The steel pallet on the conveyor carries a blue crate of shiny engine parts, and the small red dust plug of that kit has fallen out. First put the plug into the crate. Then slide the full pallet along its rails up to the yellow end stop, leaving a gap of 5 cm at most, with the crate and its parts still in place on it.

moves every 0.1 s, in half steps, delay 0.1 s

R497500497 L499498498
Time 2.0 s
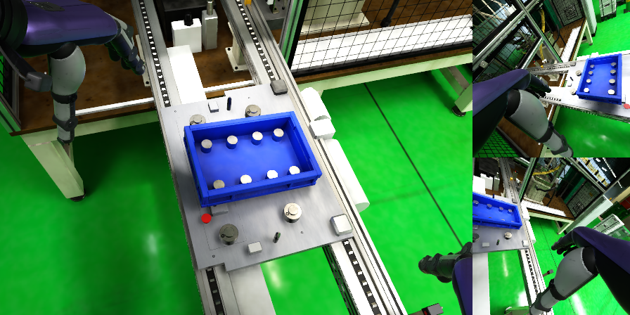C559 R577646267500600500548500588168t526482716i537682718m507683719r478684713l451681680e581553114 L446644368500600500452500412168t526518716i537318718m507317719r478316713l451319680e333634370

Li499500500m500503500
Li496500500m500534497r500518502l500504502
R500496494 Li493500499m501577474r501572489l503539511
Li492500499m503594433r503603448l510593492
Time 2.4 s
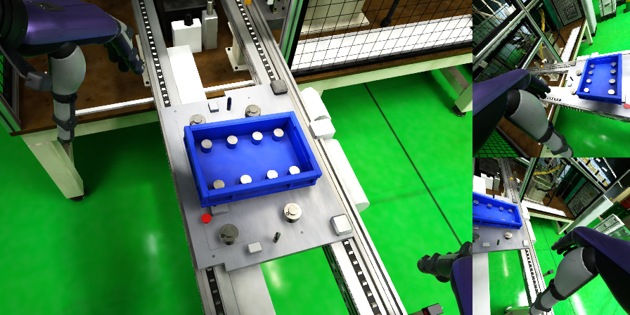C559 R577646267500600500548500588168t526482716i537682718m507683719r478684713l451681680e581553114 L447644368500600500452500412154t526519716i533318718m507358713r478345714l452331685e333634370

Li494499499m503566426r504586407l513605443
Lm503527448r504538420l509566421
Li499500500m501506480l502517439
Lm501502489l500499477
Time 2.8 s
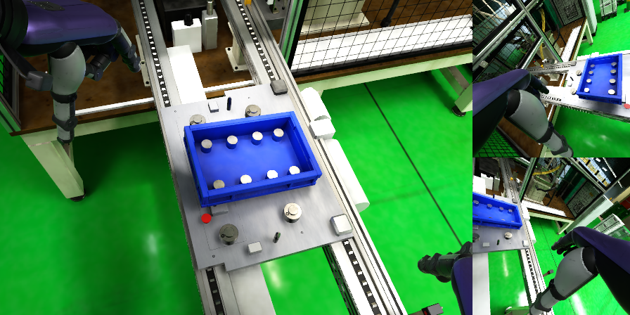C559 R577646267500600500548500588168t526482716i537682718m507683719r478684713l451681680e581553114 L447644368500600500452500412122t526519716i527317717m510423639r482430621l463435621e333634370

Lm500500492r500500497l500497492
Ll501499495
L500500494500498497500t500493501i500515502
L508508488500494494500t500488501i500519502e499504498
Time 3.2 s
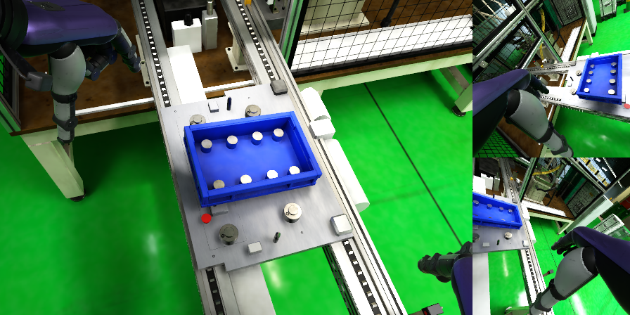C559 R578646267500600500548500588168t526482716i537682718m507683719r478684713l451681680e581553114 L447644368500600500452500412122t526519716i527318717m511424630r483430616l462432606e333634370

L517518480499488493500t500488501i500516501e498496501
L525526471499482490500t500487500i500512500e500486503
L534534463500478484500t500487500i500513500e503480503
L540540458500474482500t500487500i500513500e510480502
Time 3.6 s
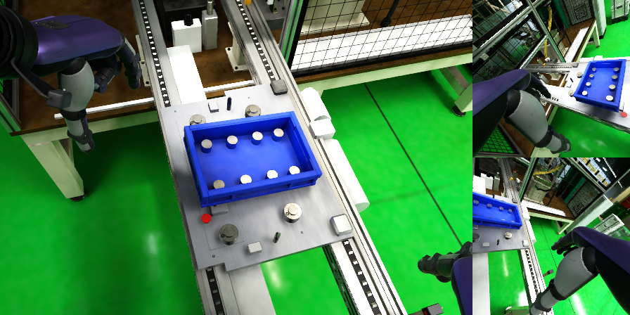C559 R578646267500600500548500588168t526482716i537682718m507683719r478684713l451681680e581553114 L452649363507600500463503407093t526501718i527341719m511424630r483430616l463432605e333632370

L542542457499472480500t500487500i500513500e521482500
L543542455497472481500t500488500i499513500e530480501
L544544453497474481500t500488500i500512500e538480499
L545546454497474481500t500489500i500512500e544480497
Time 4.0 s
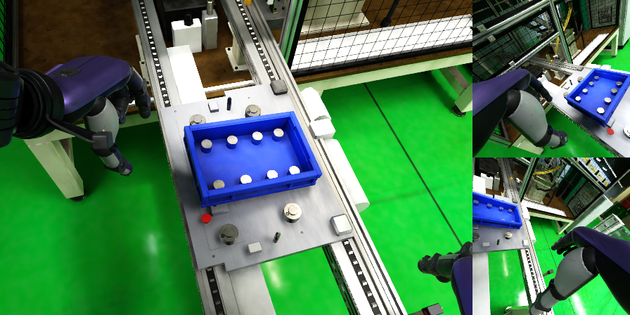C559 R578646267500600500548500588168t526482716i537682718m507683719r478684713l451681680e581553114 L464661353524597505489508401065t526484718i526361719m511424630r483430616l463432605e341625371

L543546455496474483500t500489500i500512493e553478495
L543544455496474483500t500490500i500512488e560478491
L545544454497472484500t500490499i502512480e568478487
L546544456497472484500t500490493i502511485e572478483
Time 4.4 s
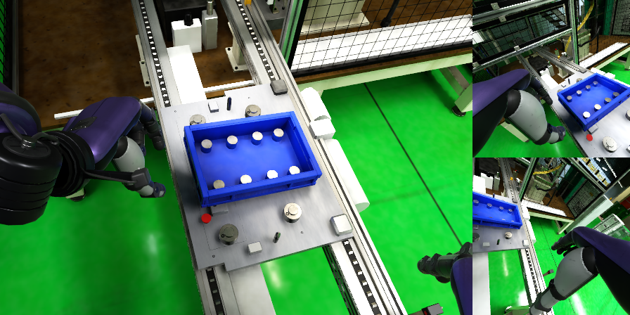C559 R578646267500600500548500588168t526482716i537682718m507683719r478684713l451681680e581554114 L474670345536593510509507401046t526472718i527376710m511424630r483430616l463432605e351621369

L542550457497474484500t500490488i501503492e571484482
L537554463497474484500t501491484i500503498e566512479
L532554470498476486500t501490485i500503500e556542476
L526552475498482488500t501491494i500502499r500500499e542554478
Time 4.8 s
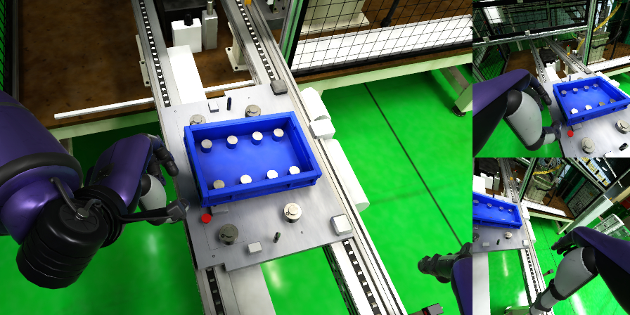C559 R578646268500600500548500588168t526482716i537682718m507683719r478684713l451681680e581553114 L485683337547586519534502406026t528456700i529383698m511424630r483430616l463432605e373621363

L520556478496488493500t500494502i502508497m500500497r500499496l501499497e527554482
L519562482497496497500t500503503i500502500m500499500r500500499l501500500e514546486
L517564486t501501496m500500501r500500501e507540489
L509566492t501499494e496544493
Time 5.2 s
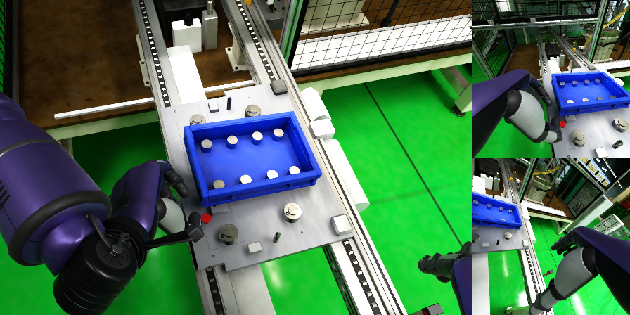C559 R578646268500600500548500588168t526482716i537682718m507683719r478684713l451681680e581554114 L489695334549585521540500408022t528454701i530387697m511424628r483430614l463432604e378629359

L502560493t501496496m500500501e486556493
L500544497
L497526497t500498500
L496510498
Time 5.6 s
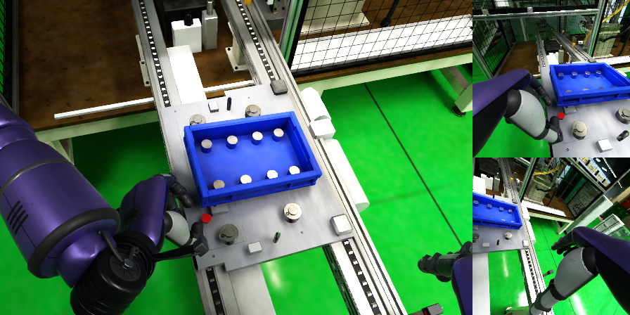C559 R577646267500600500548500588168t526482716i537682718m507683719r478684713l451681680e581553114 L490707333549585521539500408020t529451696i529386698m511424630r483430616l463432605e378640357

L496500498500500500500
hold
hold
hold
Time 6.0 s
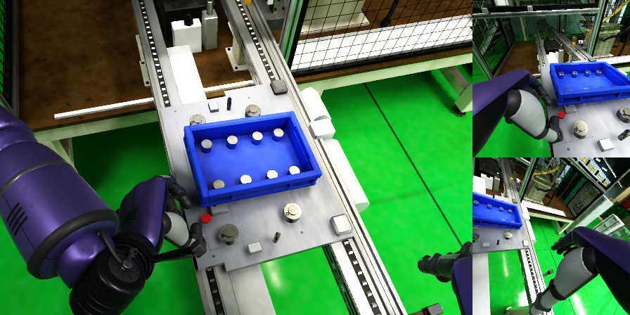C559 R578646267500600500548500588168t526482716i537682718m507683719r478684713l451681680e581553114 L490708333549585521539500408019t529450696i529386698m511424630r483430616l463432605e378640357

hold
L499496496
hold
hold
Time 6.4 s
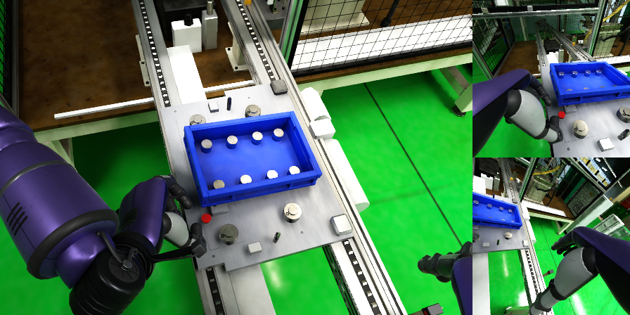C559 R578646267500600500548500588168t526482716i537682718m507683719r478684713l451681680e581553114 L490707333549585521539500408019t529450696i529386698m511424630r483430616l463432605e378640357

hold
L504508499500496500500
L510520499500494500500
L513526500500494500500
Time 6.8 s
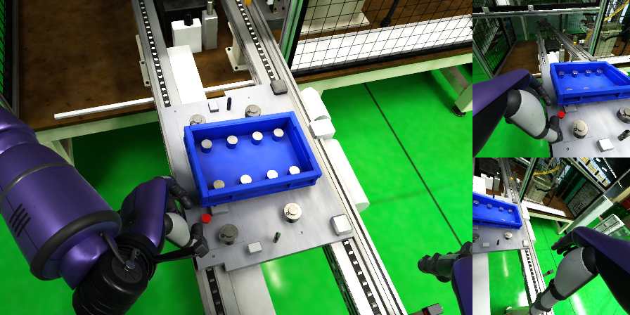C559 R577646267500600500548500588168t526482716i537682718m507683719r478684713l451681680e581553114 L491710333548585522541500409019t529450696i529386698m511424630r483430616l463432605e380642356

L515524503500494500500
L517518504e510508494
L515512506e506500498
L514508507502500499500
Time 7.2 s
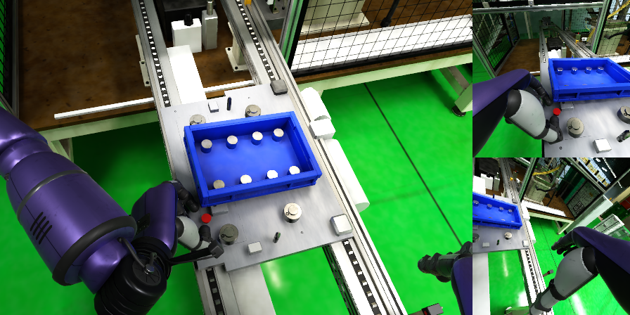C559 R578646267500600500548500588168t526482716i537682718m507683719r478684713l451681680e581553114 L495714334547585523544500410019t529450696i529386698m511424630r483430616l463432605e382644354

L512504505
hold
L502498499
Lt500496500i500504500
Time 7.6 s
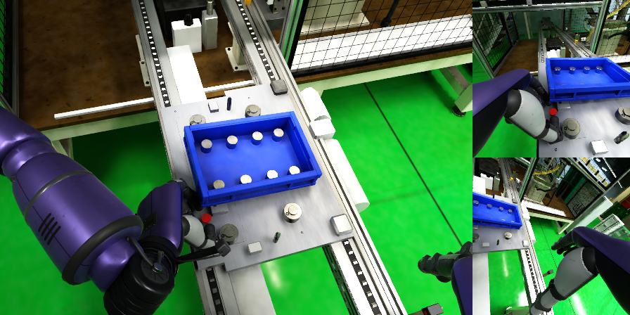C559 R578646267500600500548500588168t526482716i537682718m507683719r478684713l451681680e581553114 L497715336547585524544500410019t529450696i529386698m511424630r483430616l463432605e384644353

Lt500495500i500505500
hold
Lt500497500i501506500
Li501506500
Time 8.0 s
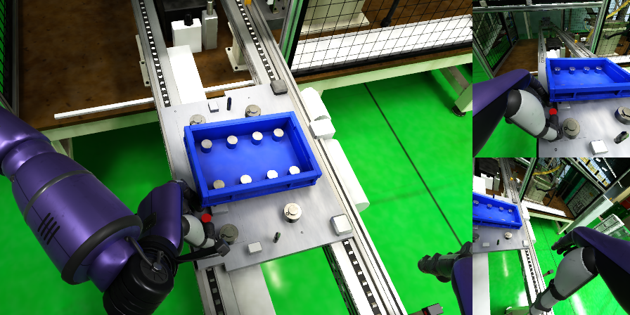C559 R578646267500600500548500588168t526482716i537682718m507683719r478684713l451681680e581553114 L497715336548585524544500410012t529445696i530390698m511424630r483430616l463432605e383644353

Lt500498500i501506500
Lt500498500i500506500
Lt500497500i500506500
Lt500497500i500506500
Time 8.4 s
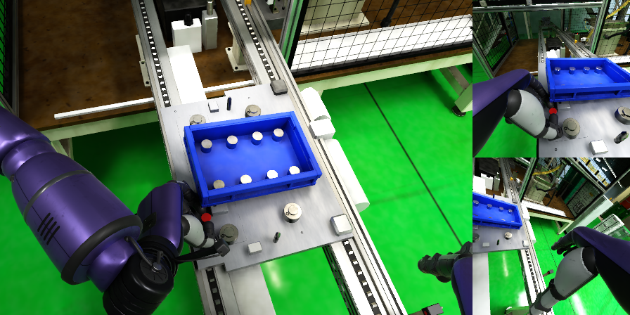C559 R578646267500600500548500588168t526482716i537682718m507683719r478684713l451681680e581553114 L497715336548585524544500410007t529443696i530396699m511424630r483430616l463432605e383644353

Lt500500499i500502498m500499500r500500499l500500499
Lt501498498i501504497m500500495r500500495l500499496
Lm500501494l501499495
Lt501495499i501504499m500501494r500500495l501499495
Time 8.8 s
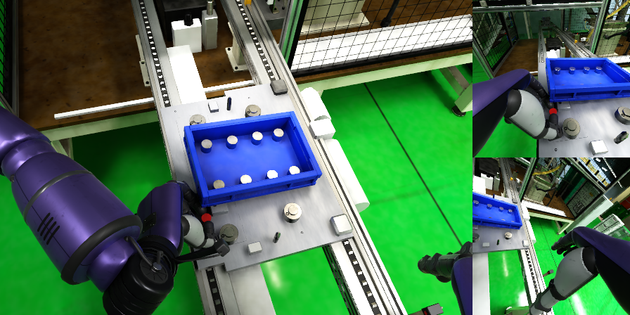C559 R578646267500600500548500588168t526482716i537682718m507683719r478684713l451681680e581553114 L497715336548585524544500410006t530443695i531398698m511424625r483430612l463431601e383644353

Lt500496499m500500494r500500495l501499496
Lm500500494r500499495l501499496
Lm500500495r500499495l501499496
Li500504498m500500495r500499495l500499496
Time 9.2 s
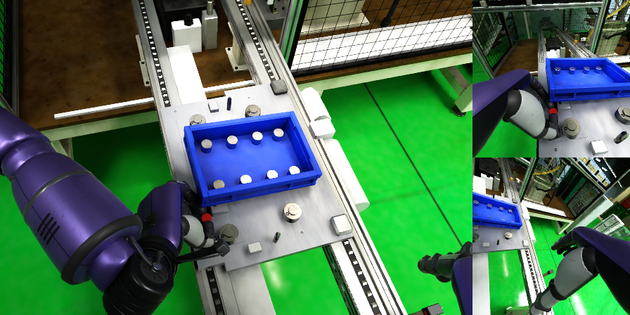C559 R578646267500600500548500588168t526482716i537682718m507683719r478684713l451681680e581553114 L497715336548585524544500410005t529442695i531398698m511425618r483429606l463430596e383644353

L497498497
L492496494m500498497r499498497l500499497
L487490490
L483482489m500498498r499498498
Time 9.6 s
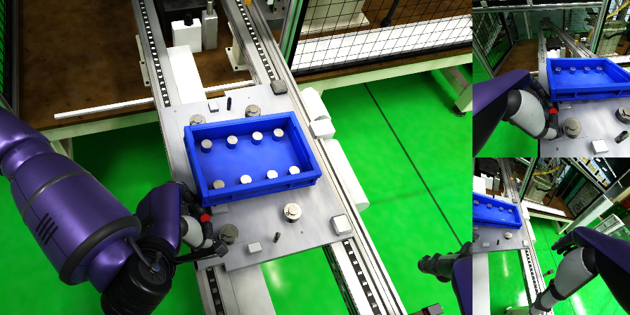C559 R578646267500600500548500588168t526482716i537682718m507683719r478684713l451681680e581553114 L495714335548585524544500410006t529442695i531398698m511423614r483428602l462428592e383644353

L481476490
L482470491498504501500e485482513
L484464493498510504500
L486452493498518507500
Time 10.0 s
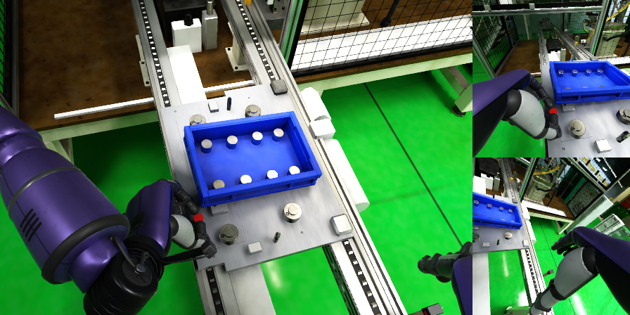C559 R578646267500600500548500588168t526482716i537682718m507683719r478684713l451681680e581553114 L491708333548585521541500409006t529442695i531398698m511422613r482427601l462428592e380640356

L490440498498524507500e462450529
L496432501496530508500e455438533
L500430503498532510500e451438531
L504436502496528508500e454446526
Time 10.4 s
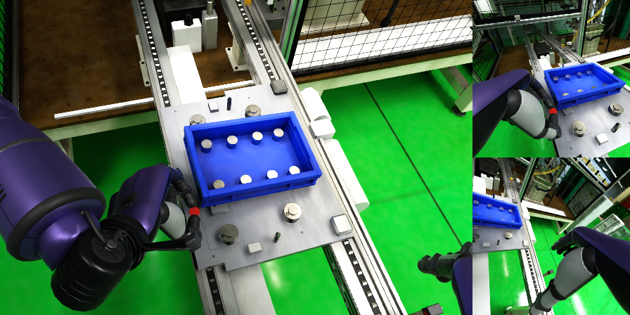C559 R577646267500600500548500588168t526482716i537682718m507683719r478684713l451681680e581554114 L490695332546588511520501402006t529442695i531398698m511422613r482427601l462428592e372627362

L505442503497524505500e457456521
L503460503498518504500
L501472502498512501500
L502486499
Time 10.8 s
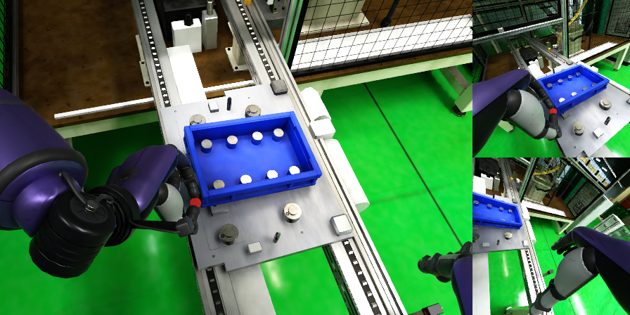C559 R577646267500600500548500588168t526482716i537682718m507683719r478684713l451681680e581553114 L491686333543590502506500400006t529442695i531399698m511422613r482427601l462428591e366619365

hold
hold
L497500497502500499500
L499498498
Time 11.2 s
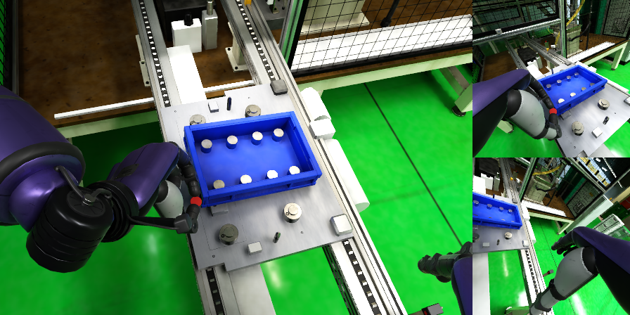C559 R578646267500600500548500588168t526482716i537682718m507683719r478684713l451681680e581553114 L491685333544590502506500400006t529442695i531399698m511422613r482427601l462428591e366619365

L501492502500506500500
L504486505501512502500t501496499r500499499
L509482511501520504500i500502500
L516480516502526506500e462478514
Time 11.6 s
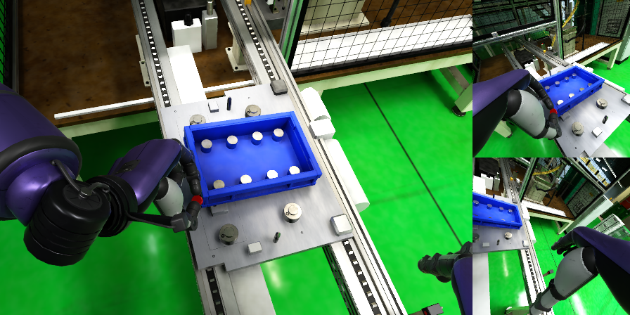C559 R577646267500600500548500588168t526482716i537682718m507683719r478684713l451681680e581553114 L493683334542591499496501400003t530441695i531400697m511422612r483427600l462428591e363617367

L521480524502530506500i500503500e456478513
L525484529501534504500e452488512
L528486534503534503500t500496499e455492512
L530494532503534503500e464500510
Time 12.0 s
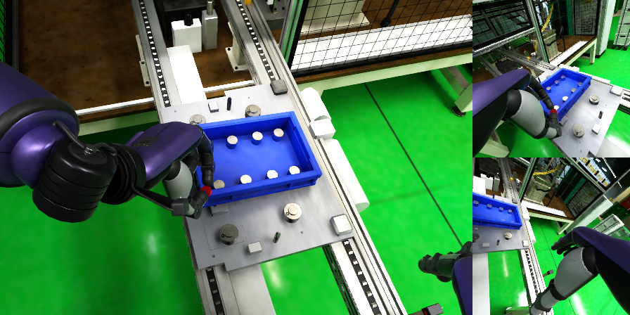C559 R578646268500600500548500588168t526482716i537682718m507683719r478684713l451681680e581553114 L497681339535593492474502403003t530441695i531400698m511422612r483427600l462428591e357611368

L531496534501534502500i501504498e467504507
L533492535503534500500
L531490534503534500500
L533494533503532500500
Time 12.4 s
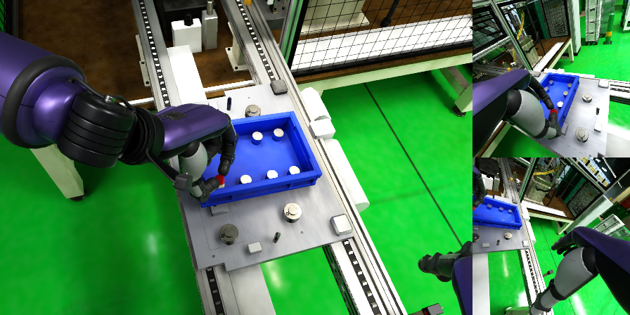C559 R577646268500600500548500588168t526482716i537682718m507683719r478684713l451681680e581553114 L504681346526595485448500414002t529440696i531401697m511422612r483427600l462428591e352608370

L534494534503532500500
L533496535504532499500e504506499
L530494535504532499500
L531494534504530499500
